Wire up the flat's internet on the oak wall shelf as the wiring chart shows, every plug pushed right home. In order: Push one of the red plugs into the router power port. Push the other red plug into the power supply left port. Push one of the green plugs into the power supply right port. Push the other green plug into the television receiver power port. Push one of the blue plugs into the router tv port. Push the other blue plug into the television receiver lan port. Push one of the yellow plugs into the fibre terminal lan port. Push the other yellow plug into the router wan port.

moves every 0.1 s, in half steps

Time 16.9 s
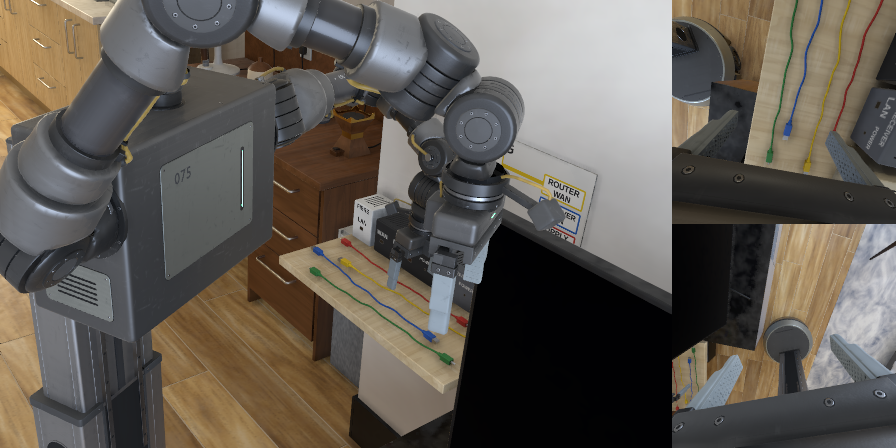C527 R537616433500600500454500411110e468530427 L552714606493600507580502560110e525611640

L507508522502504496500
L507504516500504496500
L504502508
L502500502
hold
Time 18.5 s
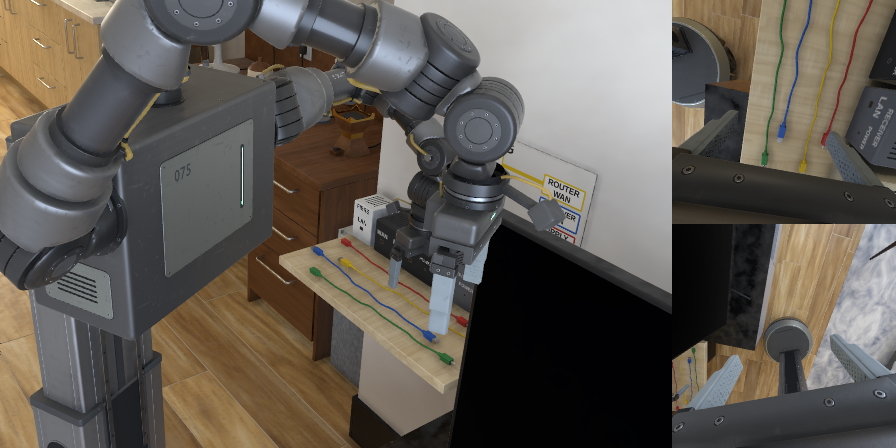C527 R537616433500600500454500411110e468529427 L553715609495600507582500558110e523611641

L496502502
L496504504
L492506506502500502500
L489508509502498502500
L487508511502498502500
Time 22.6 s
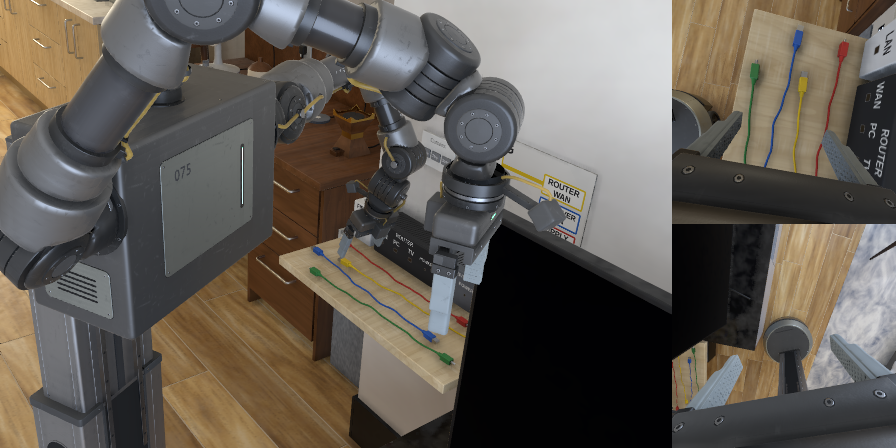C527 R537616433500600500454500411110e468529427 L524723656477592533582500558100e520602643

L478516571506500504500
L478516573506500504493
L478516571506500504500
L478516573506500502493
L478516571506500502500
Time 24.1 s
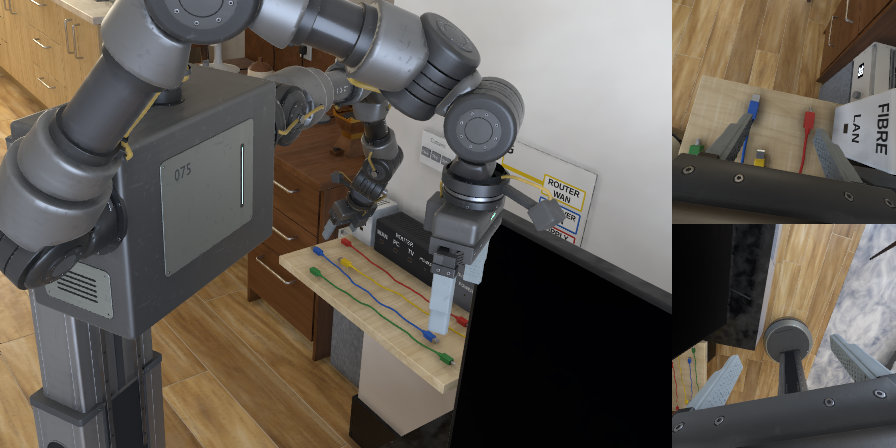C527 R537616433500600500454500411110e468529427 L514732691471586542582499557077e519614643

hold
hold
hold
L504506506
L507512512500500500494
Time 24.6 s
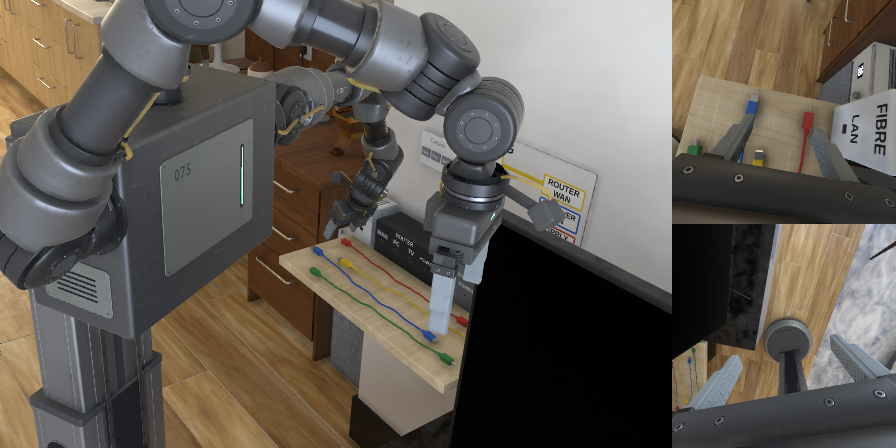C527 R537616433500600500454500411110e468529427 L514732692471586542582500557066e519614643

L511522521498498500500
L512528527498498500496
L508536527
L505536522500498500500
L501534518
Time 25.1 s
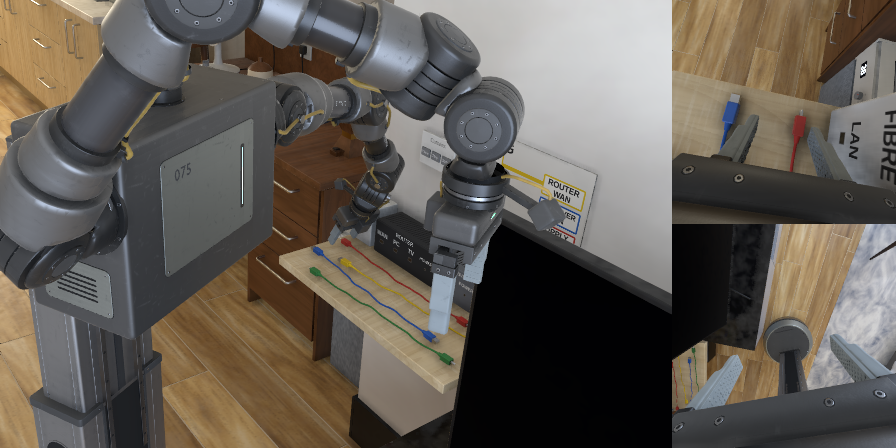C527 R537616433500600500455500411110e468529427 L516740698470587540581500559062e519626642

L499530514
L497522510
L498516506
hold
hold
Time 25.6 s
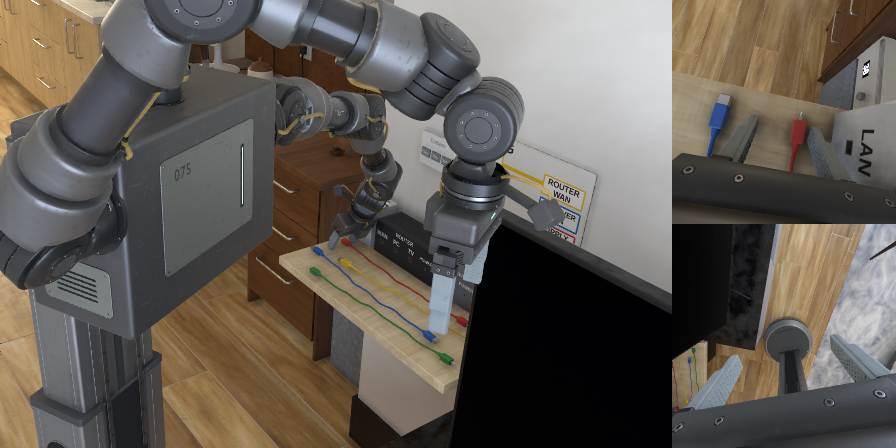C527 R537616433500600500454500411110e468529427 L516745700470587540581500559062e518634640

L500500500
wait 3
L500502500
hold
L500504500
L500504500
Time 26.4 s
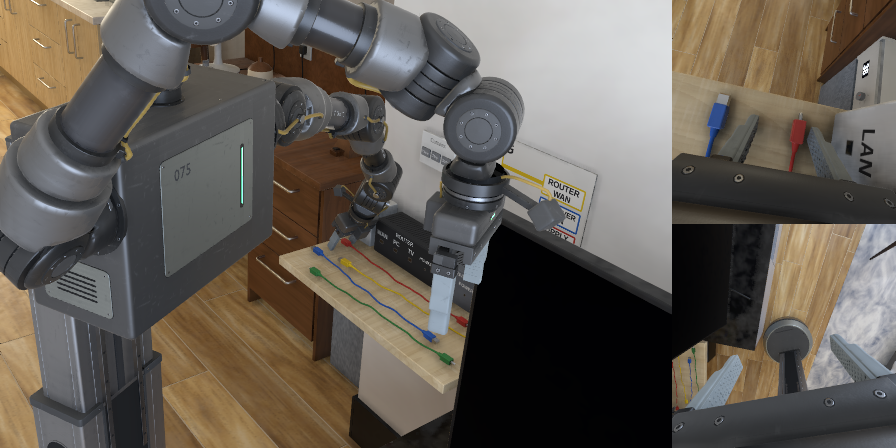C527 R537616433500600500454500411110e468529427 L516745700470587540581500559062e518634640

L500500500
hold
hold
L500500500
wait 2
L500500498500500500492
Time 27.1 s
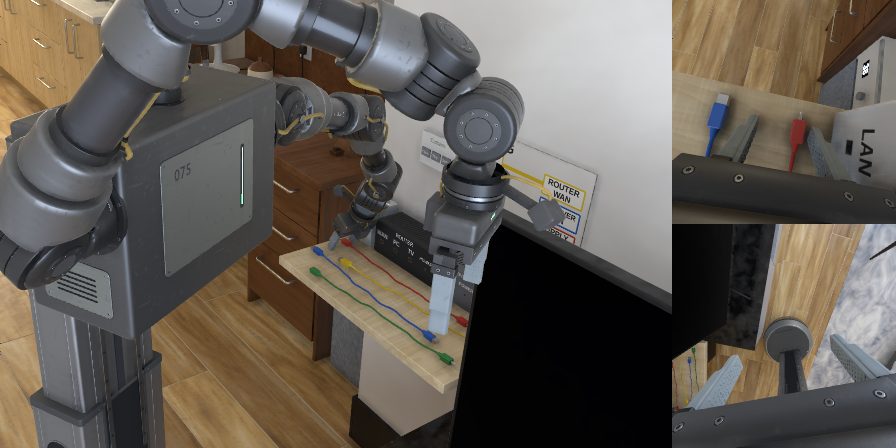C527 R537616433500600500454500411110e468529427 L516745700470587540581500559062e518634640

hold
L500498498
L500498500
hold
L500500500500500500486
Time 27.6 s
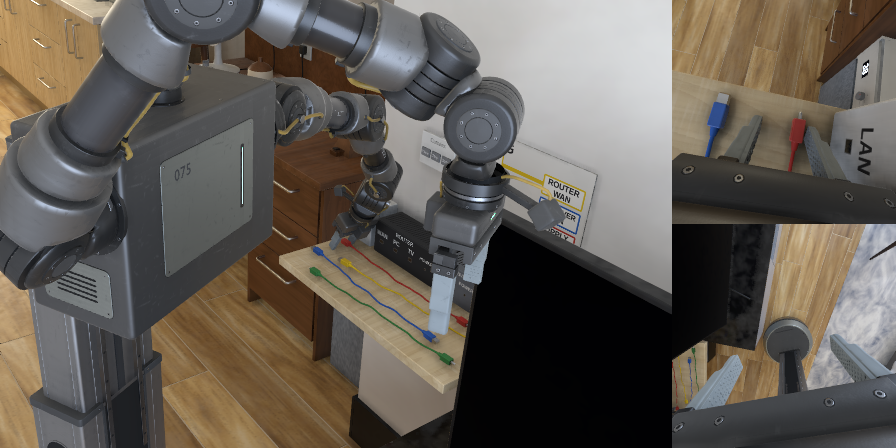C527 R537616433500600500454500411110e468529427 L516745700471587540581500559054e518634640

hold
hold
hold
L498498500500500500486
hold
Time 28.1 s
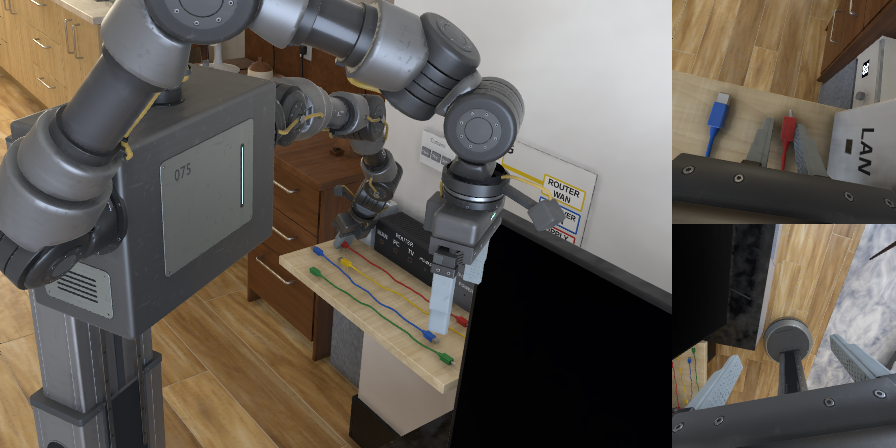C527 R537616433500600500454500411110e468529427 L516745700470587540581500559026e518634640

hold
hold
L500500500500500500474
hold
hold
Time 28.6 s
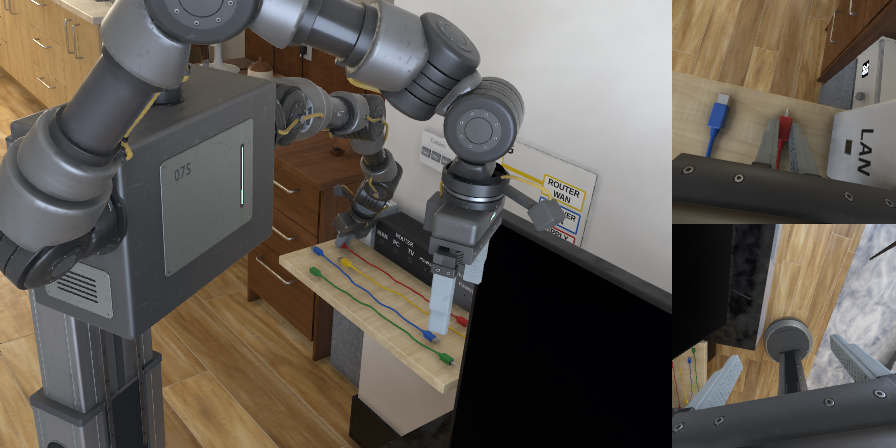C527 R537616433500600500454500411110e468529427 L516745700470587541581500559014e518634640

hold
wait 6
L500492500500508500500
L498484496500514500500
L498472492500522500500
L499468488500528500500
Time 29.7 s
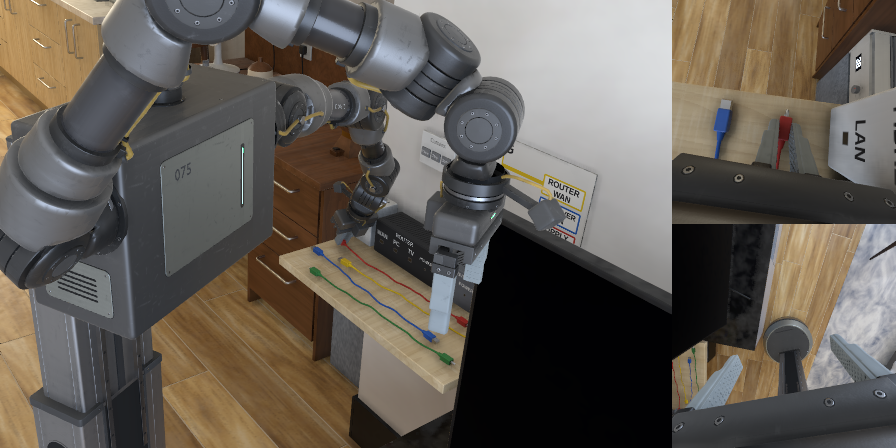C527 R537616433500600500454500411110e468529427 L516742699474586543586500552014e518628641

L501468484500532500500
L501476480498532498500
L501482480498532498500
L501484480500532500500
L503486476500532500500
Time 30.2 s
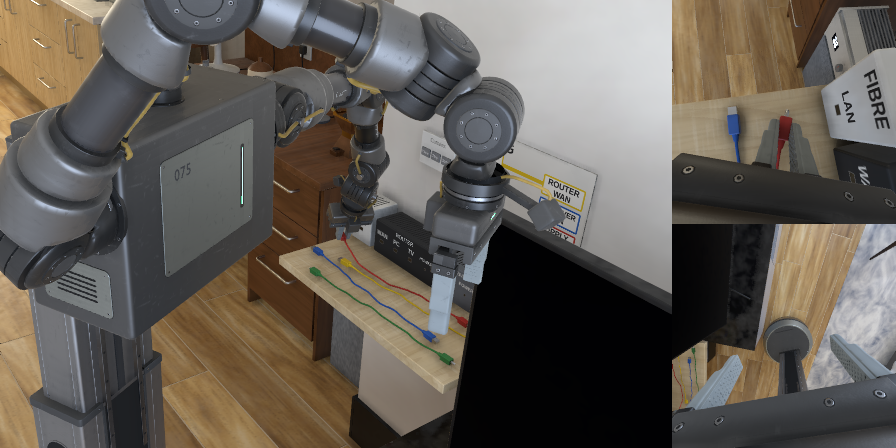C527 R537616433500600500454500411110e468529427 L516736695487587548597500526014e518616644

L504486472500534500500
L504486472500534500500
L506488470500532500500
L510490471500532500500
L512492471500532500500
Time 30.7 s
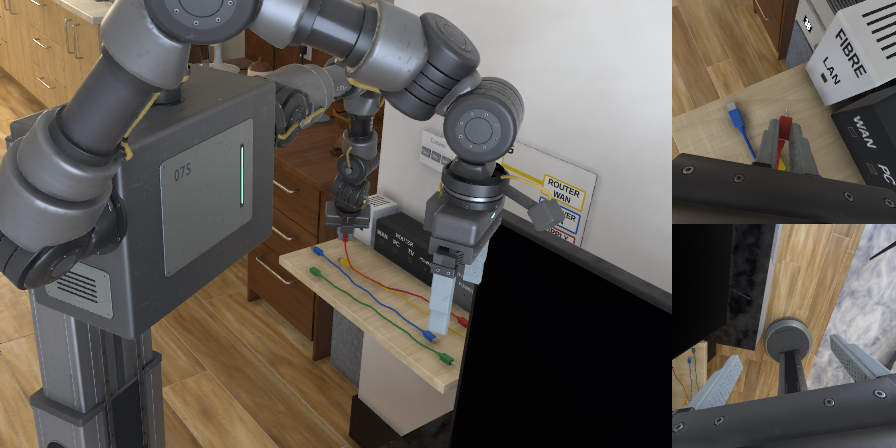C527 R537616433500600500454500411110e468529427 L518733687503587550600500494014e519610644

L514494471500532500500
L516494469500532500500
L520496469498532500500
L522498469498532498500
L528500468500534498500
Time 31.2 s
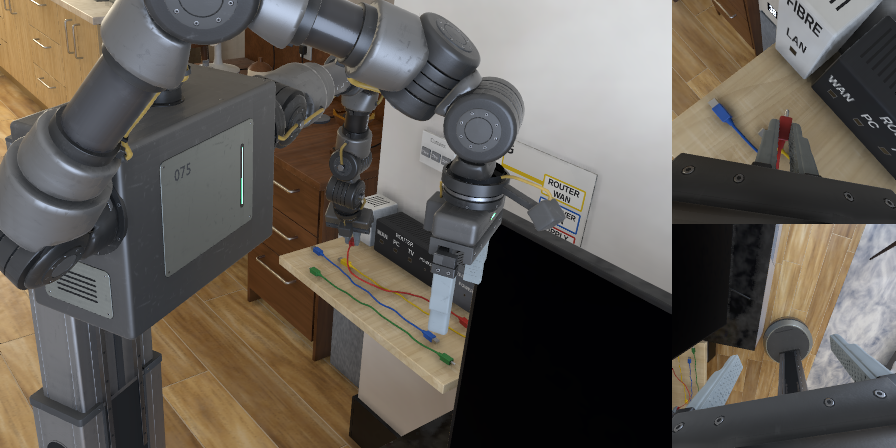C527 R537616433500600500454500411110e468529427 L523732680515587547595500469014e519607644

L532502464500534500500
L538502460500532500500
L541502454500532500500
L545504451500532500500
L547506449500532500500
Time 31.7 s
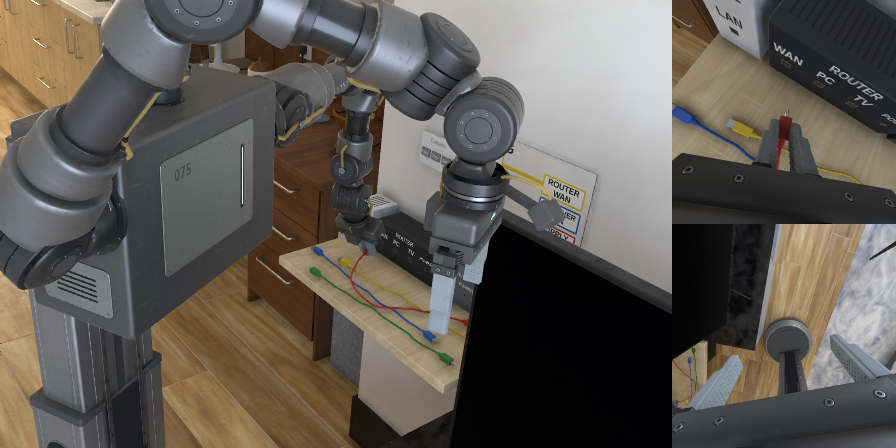C527 R537616433500600500454500411110e468529427 L532733670528587541583500444014e519607644

L547506449498532500500
L549504449498532498500
L547504451500530498500
L549506453500524500500
L553508459500518500500
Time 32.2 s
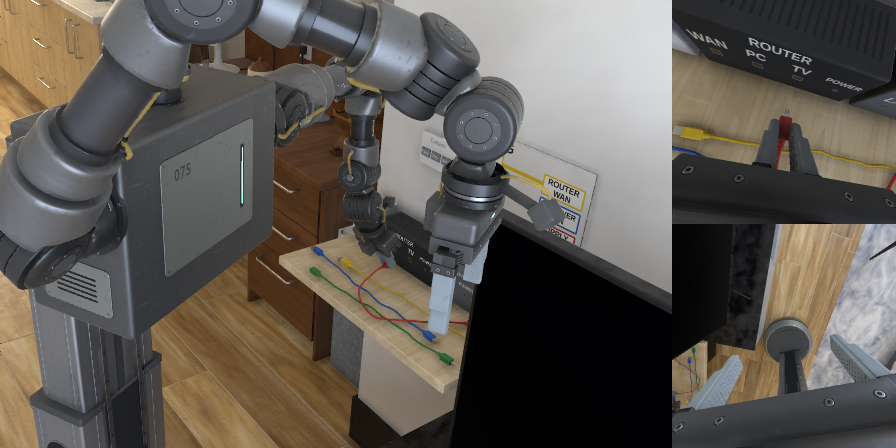C527 R537616433500600500454500411110e468529427 L546734657538587532564500423014e519609644

L558508469500512500500
L557510477500508500500
L555510483500506500500
L543508487
L529504492500502500500
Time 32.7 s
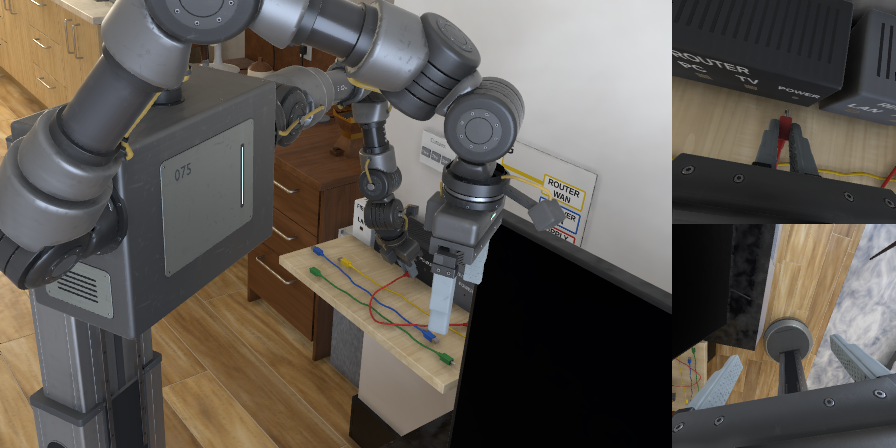C527 R537616433500600500454500411110e468529427 L559737652540587529559500420014e520613643

L514502495
L504500498
hold
hold
L502498500
L504498502
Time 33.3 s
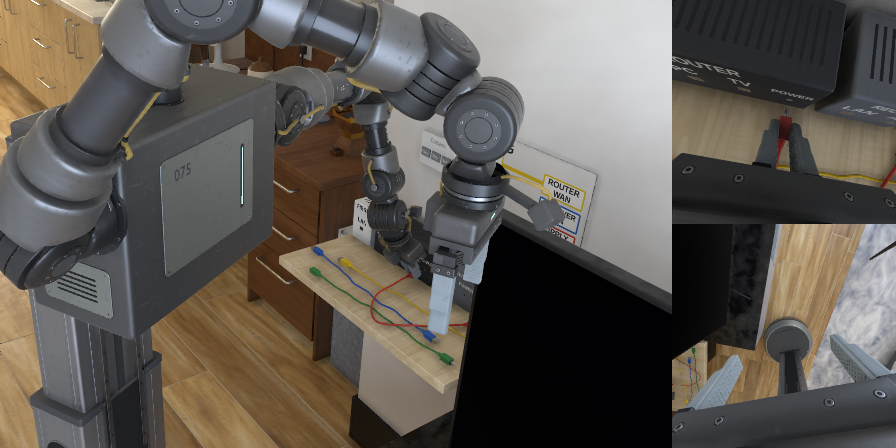C527 R537616433500600500454500411110e468529427 L560737651540587529559500419014e520614643

L508498504
L508498506
L508498504
L506500504
hold
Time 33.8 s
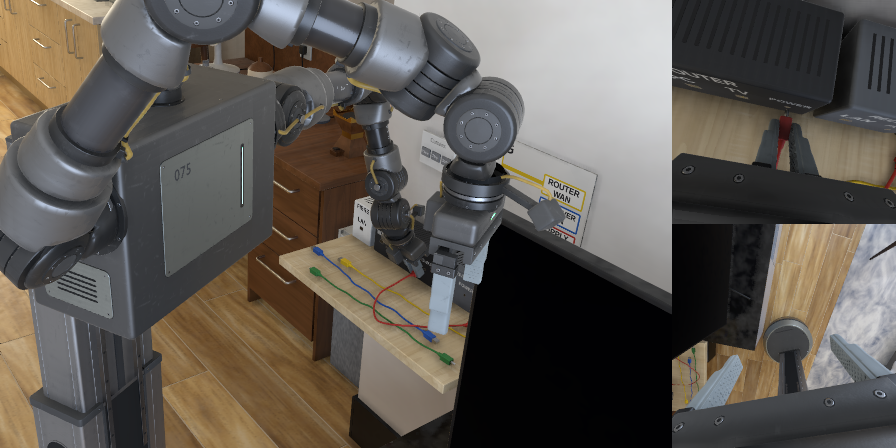C527 R537616433500600500454500411110e468529427 L562737653540587529559500419014e520614643

L502500502
L502498502
L502498502
L502500502
L504500502
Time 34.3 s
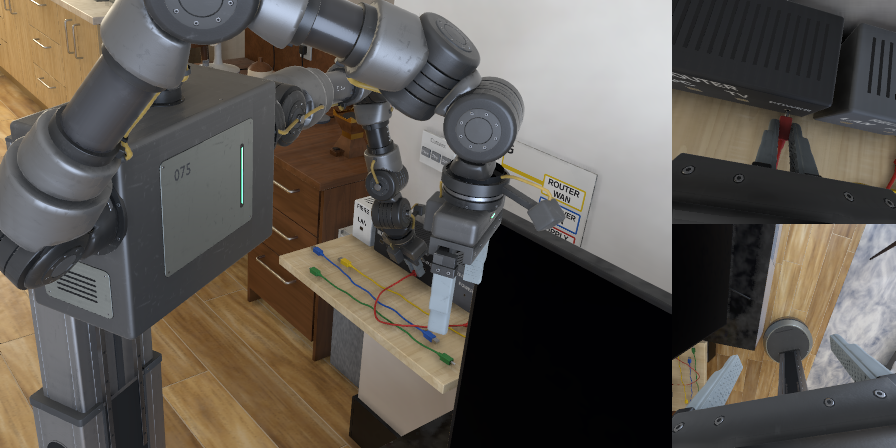C527 R537616433500600500454500411110e468529427 L563737653541587529559500419014e520614643

L500500500
hold
hold
hold
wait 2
L500504498
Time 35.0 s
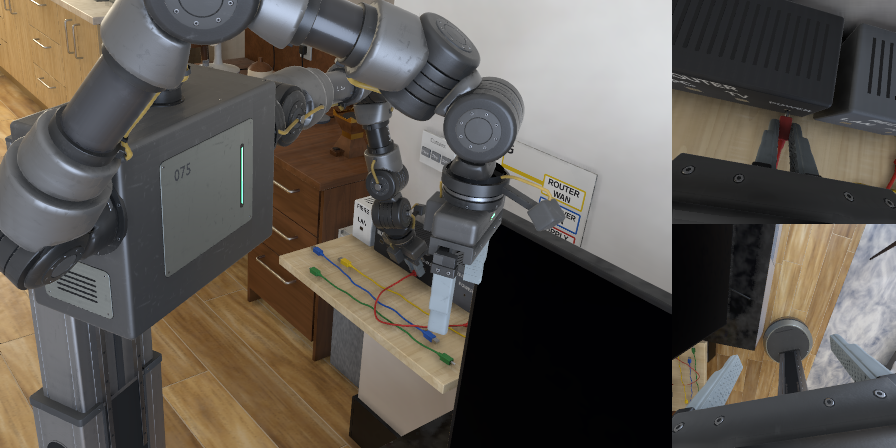C527 R537616433500600500454500411110e468529427 L563736653540587529559500419014e520614643

L500506498
hold
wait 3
L502506502
L506506502
L508506504
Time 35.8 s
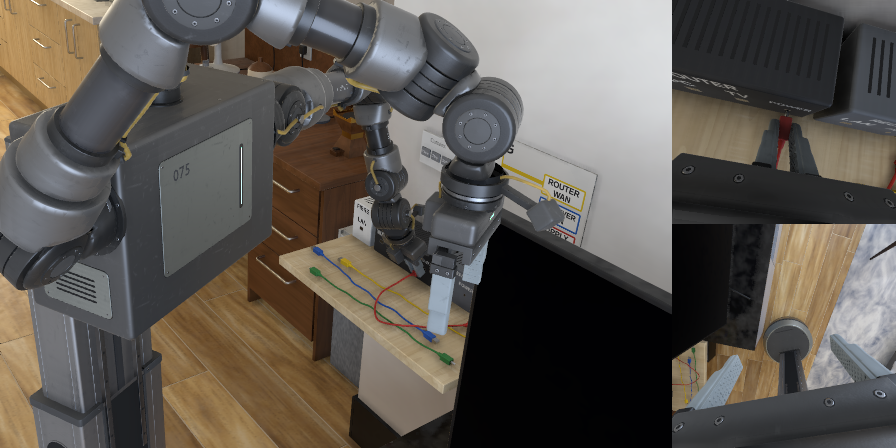C527 R536616433500600500455500411110e468529427 L563737653541586530559500419014e520614643

hold
hold
hold
L506502504
hold
L508502504
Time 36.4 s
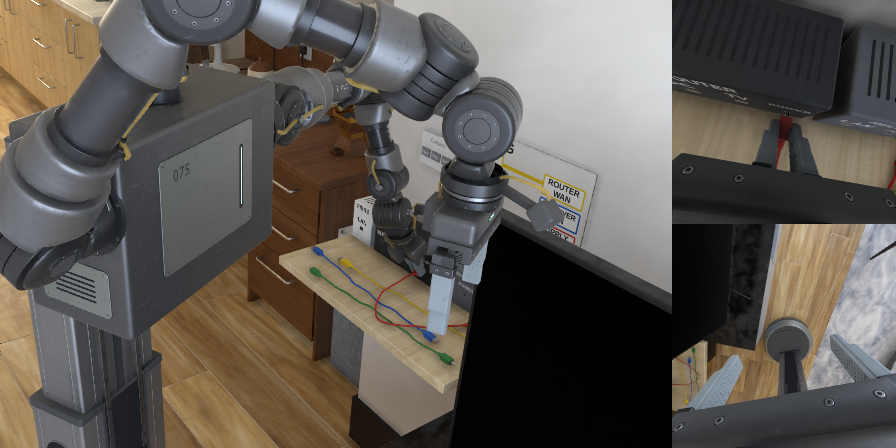C527 R536616433500600500454500411110e468529427 L563736654540587529559500419014e520614643

L508500504
L508500504
L510500507
hold
L512500509
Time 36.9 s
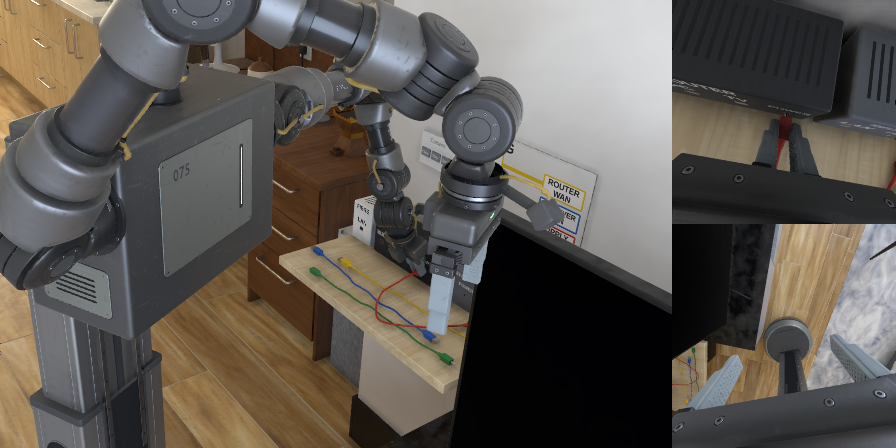C527 R536616433500600500454500411110e468529427 L563736654540587529559500419014e520614643

L512500509498500500500
hold
L512502509498502502500
hold
L512502507498500502500
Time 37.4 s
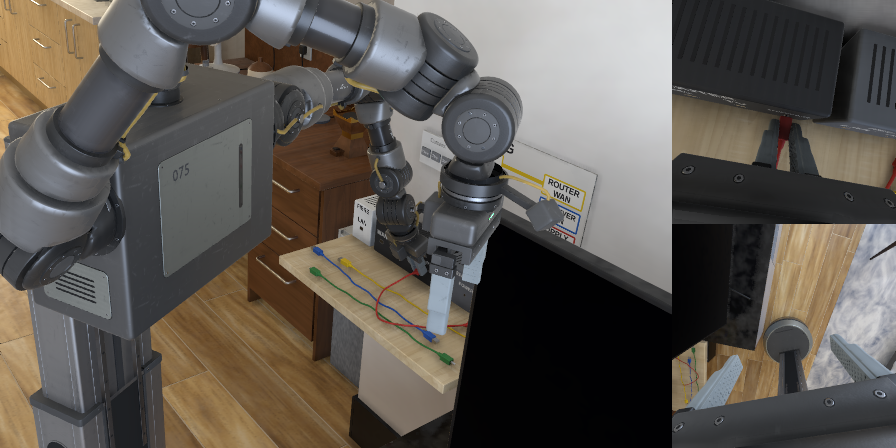C527 R536616433500600500454500411110e468529427 L564736655538588527558499419014e521613643

L510502507498500502500
L510502507496500504500
hold
L510502507498500502500
L512502507498500502500
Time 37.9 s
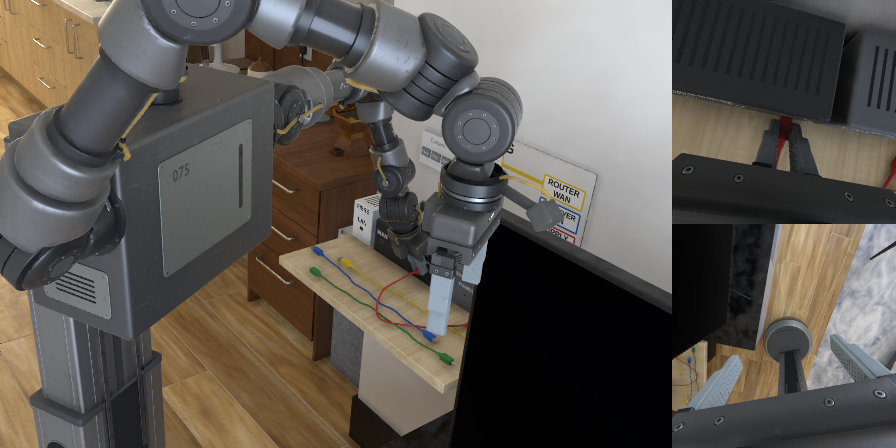C527 R536616433500600500454500411110e468529427 L564736655536590524558499419014e521613643

L512504507498500502500
L512504507498500502500
L502504502
hold
hold
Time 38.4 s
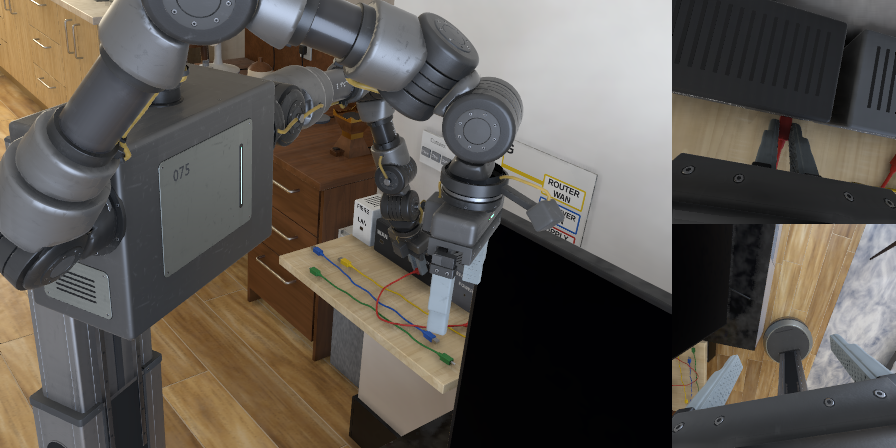C527 R536616433500600500454500411110e468529427 L564736655534591523558498419014e521612643

hold
hold
L504504502500500500500
L502504502502500498500
L502504502504500496500
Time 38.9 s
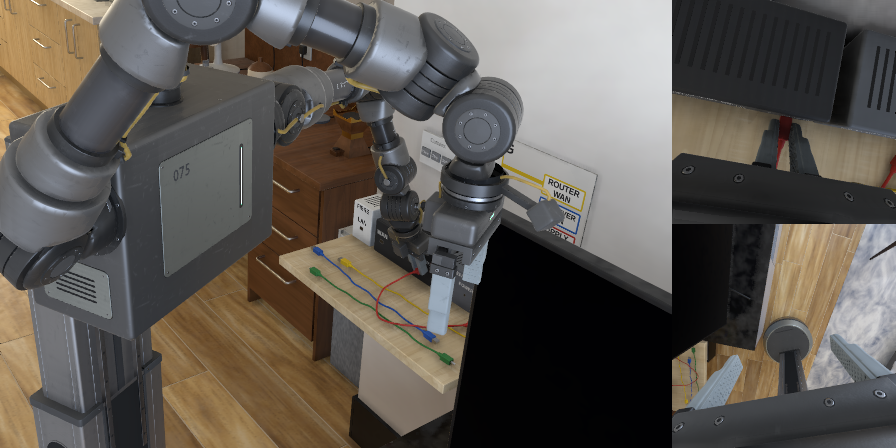C527 R536616433500600500454500411110e468529427 L564736655535591523558498419014e521612643

L502504502506498494500
L502504502506498494500
L502504502506500494500
L502504502506500492500
hold
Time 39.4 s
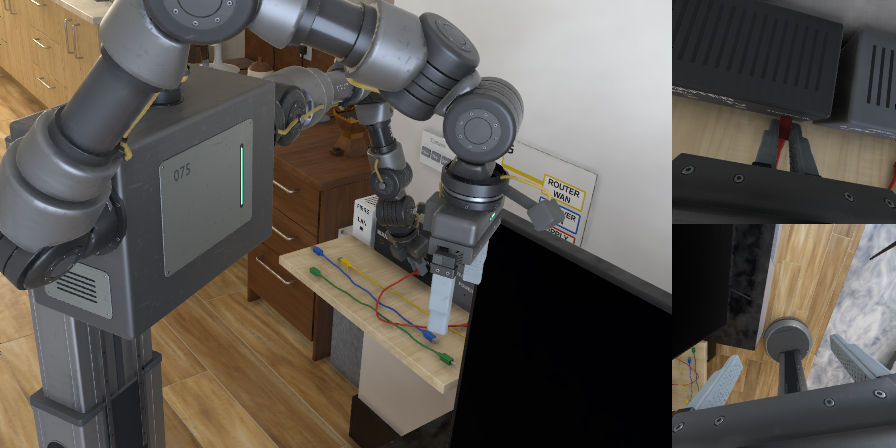C527 R536616433500600500454500411110e468529427 L564736655540587529559500419014e521614643

L504502502
hold
L504502504
L506502504
hold
L508502506
hold
L510502507
hold
L510502509
hold
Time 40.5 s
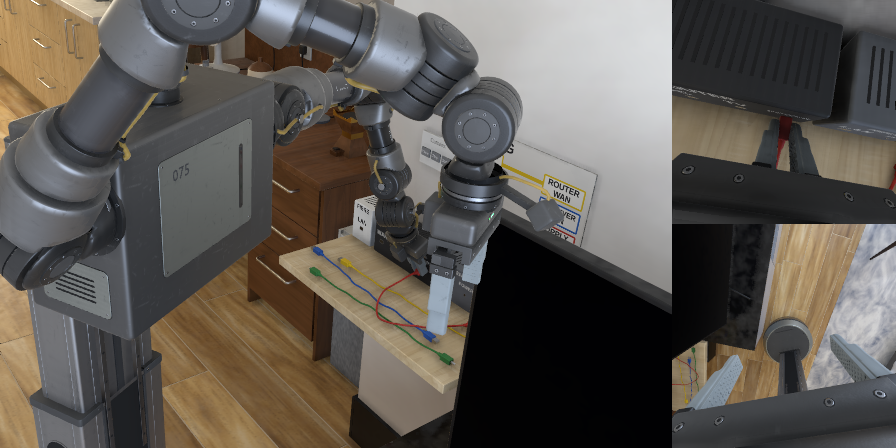C527 R536616433500600500455500411110e468529427 L564736655540587529559500419014e520614643

L512502509
hold
hold
L508502504
L504502502502500498518
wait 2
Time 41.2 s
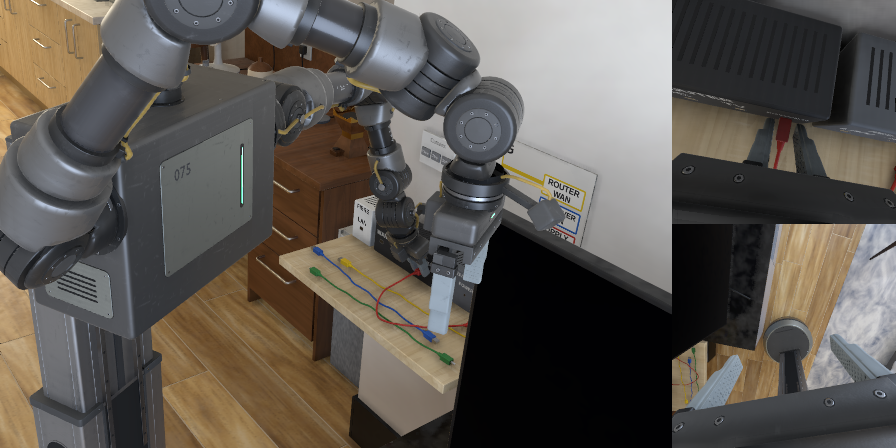C527 R537616433500600500454500411110e468529427 L565737655540587529559500419031e521614643

hold
L496496498
L492484496
L487472491
L485468485502502498500
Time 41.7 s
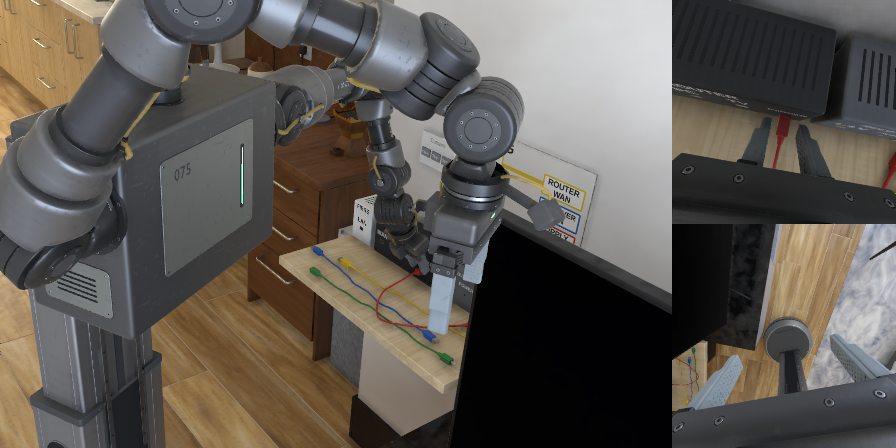C527 R537616433500600500454500411110e468529427 L563733654541586530559500419032e521611643

L483470475502506498504
L494478460500514498500
L507486446500520500500
L522494433500522500500
L530498428500522500500
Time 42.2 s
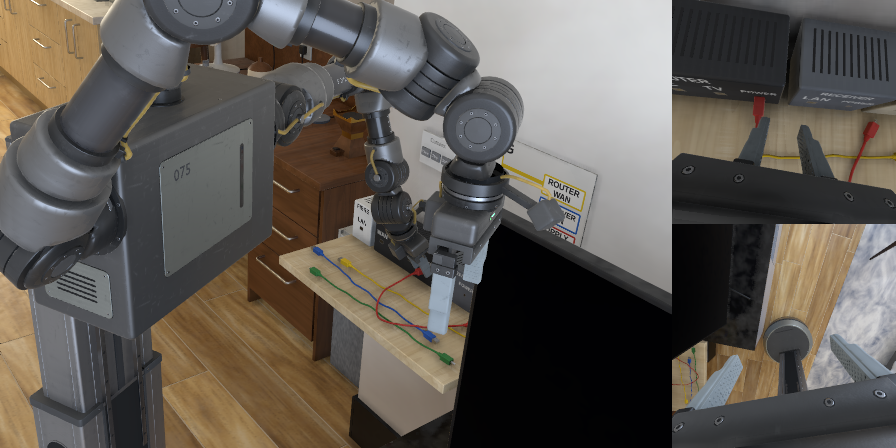C527 R537616433500600500454500411110e468529427 L565729641545586524547500412036e521607643

L538500428500522500500
L540500436500522500503
L542502442500520500500
L539506446500520500500
L539512450500518500496
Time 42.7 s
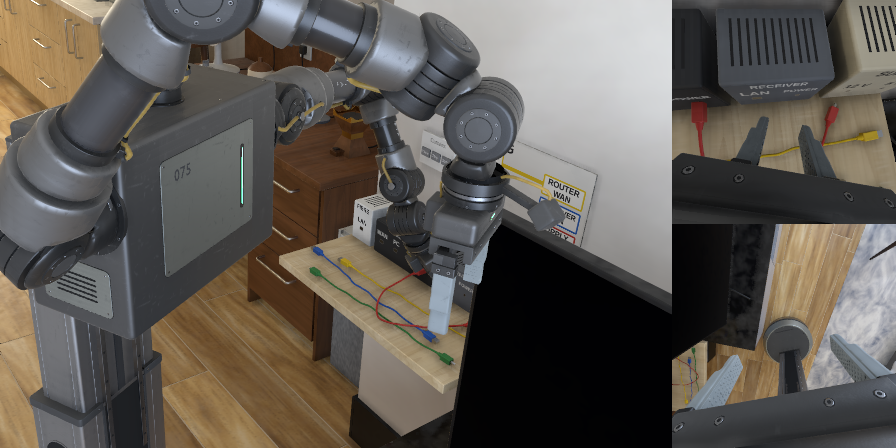C527 R537616433500600500454500411110e468529427 L575730626549586516530501405039e522613642

L539516450500518500497
L541522450500518500500
L539524450500518500500
L537524454500516500500
L532522460500514500500
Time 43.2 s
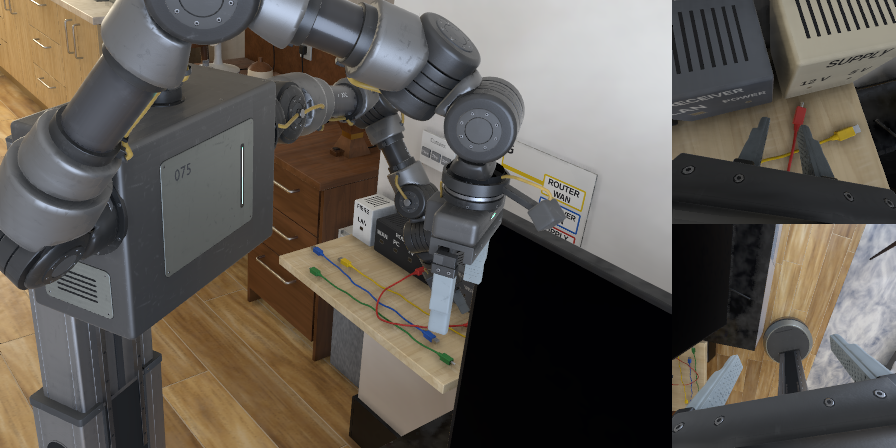C527 R537616433500600500454500411110e468529427 L585736615550586509516501401036e523624639

L524518469500510500500
L517514479500508500500
hold
L504502496
hold
hold
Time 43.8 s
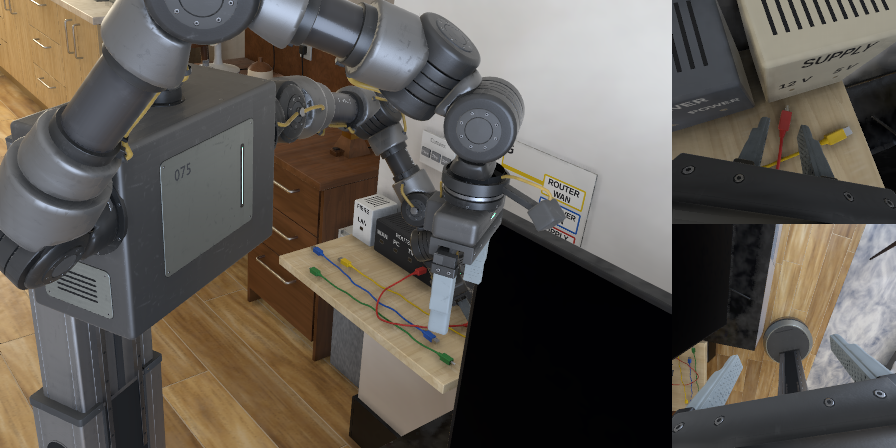C527 R537616433500600500454500411110e468529427 L588738611551586506511501401036e525629637

hold
L500502500
L502508500500500500503
L504514500
L506516498498500500497
L508518498
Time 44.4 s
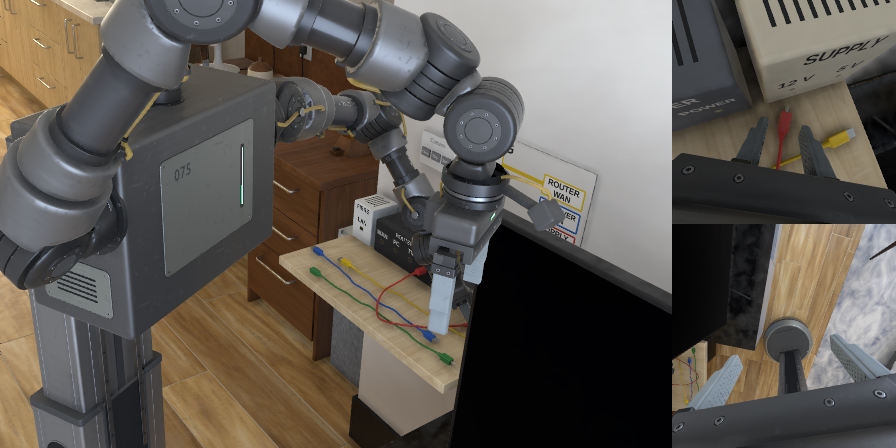C527 R537616433500600500454500411110e468529427 L589741611551586506511500401039e525631637

L508518500
L506516500500498502500
L506514500
L506510498
L502508498
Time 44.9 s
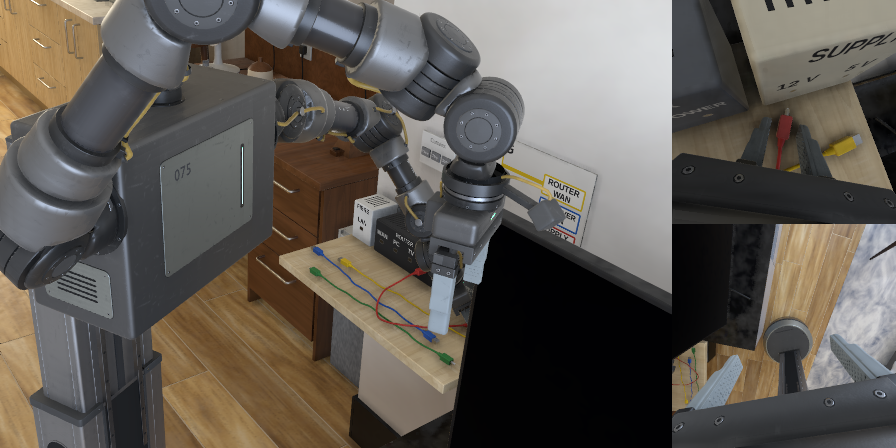C527 R537616433500600500454500411110e468529427 L591745611550587506512500401033e525635635

L502504500
hold
hold
L500500500498500500467
hold
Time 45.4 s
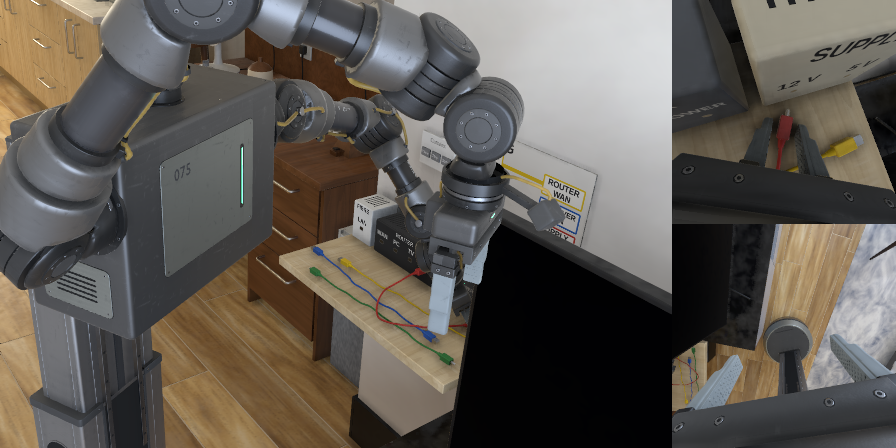C527 R537616433500600500454500411110e468529427 L591745611550587505512499401022e525636635

hold
hold
hold
hold
L500492498502496500500
L500486496502490500500
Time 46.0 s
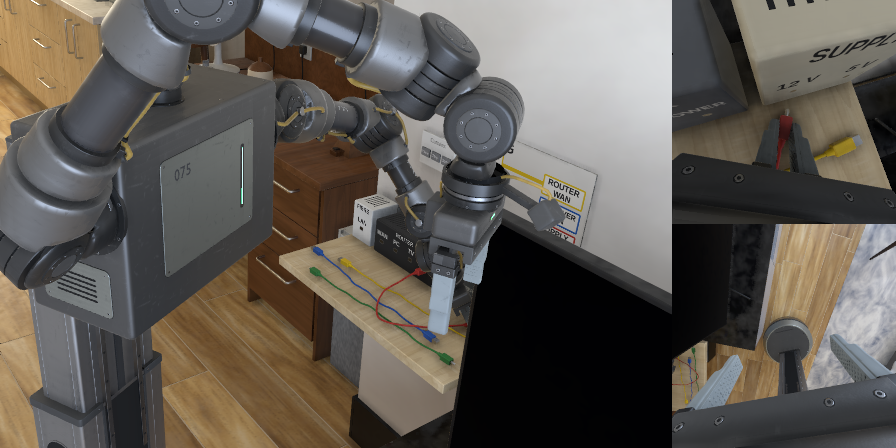C527 R537616433500600500454500411110e468529427 L591744611550587507513500401014e525635635

L502476496500482500500
L502474494500476500500
L502476492500474500500
L502482492502474500500
L504486494502474500500
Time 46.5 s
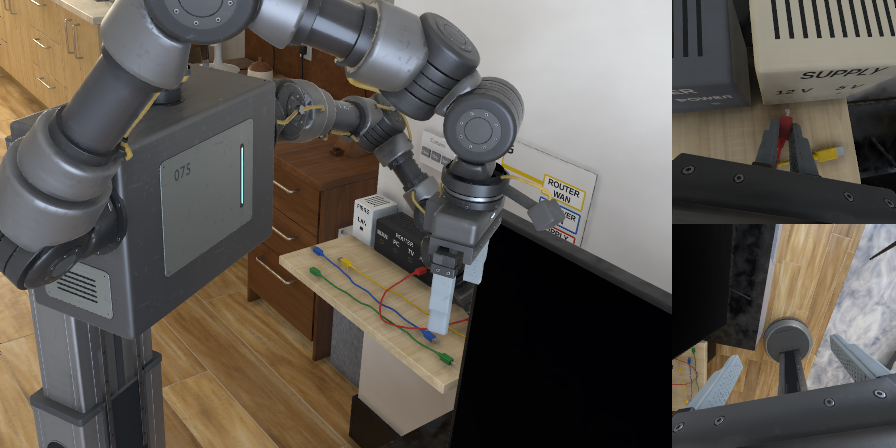C527 R537616433500600500454500411110e468529427 L591739609547586517533500406014e527634634

L506488494500474500500
L504490494500474500500
L504490492500474500500
L502494492500476500500
L504494494500480500500
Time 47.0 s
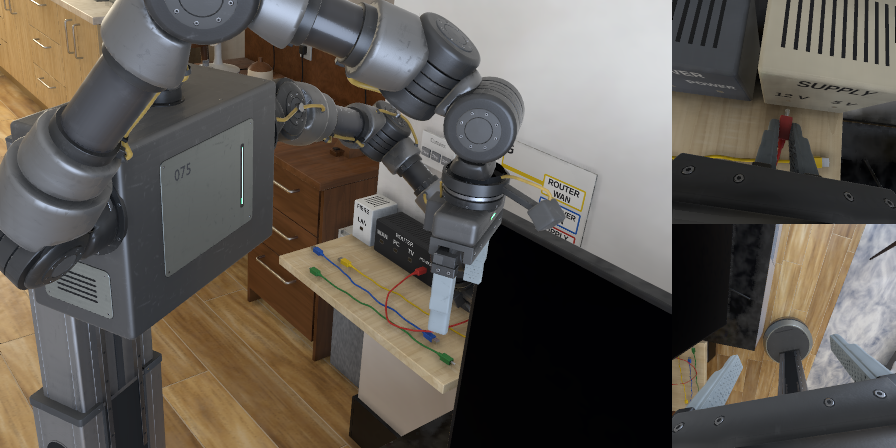C527 R537616433500600500454500411110e468529427 L593737608543586526553500415014e529638631

L502498496502484500500
L502498498502488500500
L500500498500494500500
hold
hold
hold
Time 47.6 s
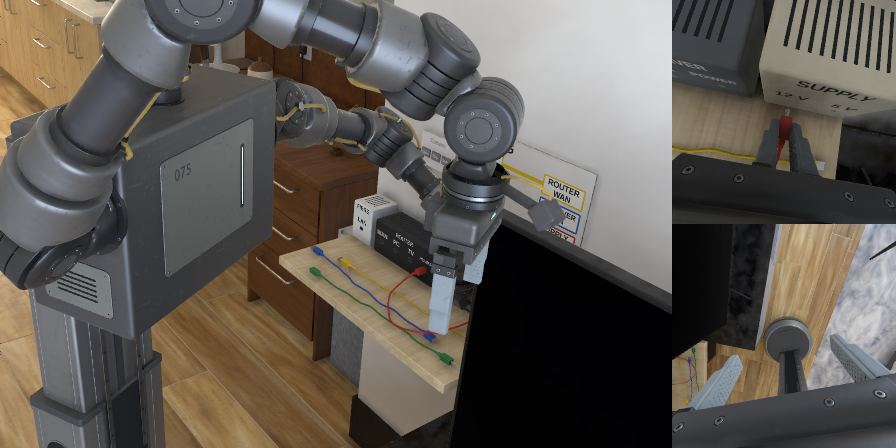C527 R537616433500600500454500411110e468529427 L593737607541586530559500419014e530640629

L500500502
L502500504
L504498506
L504498504
L504498504
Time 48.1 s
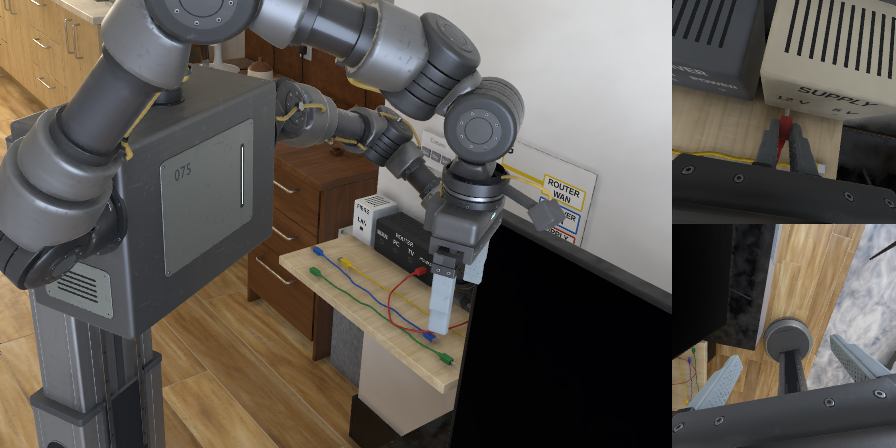C527 R537616433500600500454500411110e468529427 L593737608541586529559500419014e530640629

L504500502
L504500502
L504500502
L504500502
L504498502
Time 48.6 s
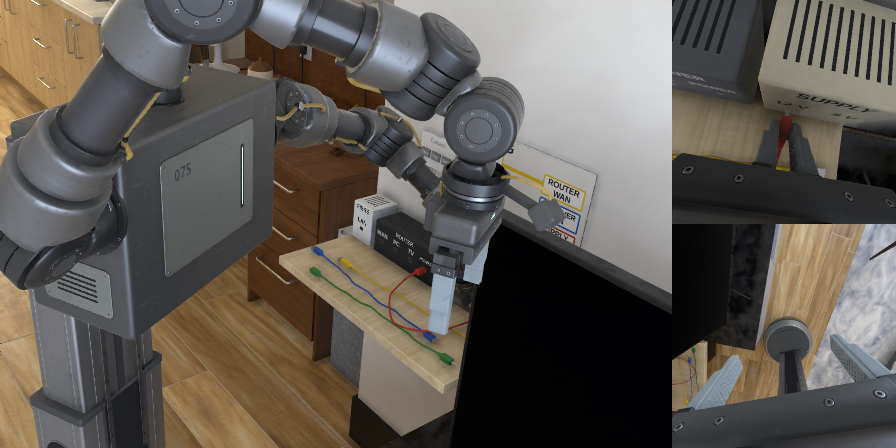C527 R537616433500600500454500411110e468529427 L595737609541586530559500419014e531640629

L504498502
hold
L504498502
L506498504
L506498504
